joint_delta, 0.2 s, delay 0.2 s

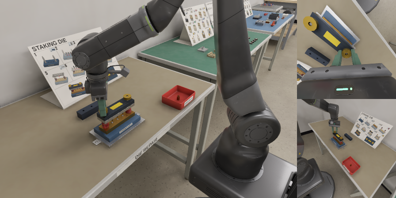R joints -37 31 87 0 62 165, 476 234 124, 0 0 -100, -79 62 0, 29. Torso joints 439. Base. Camera -36 546 544, 57 -61 -54, -73 -68 0

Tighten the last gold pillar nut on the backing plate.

R500500499500501508515 B500500500
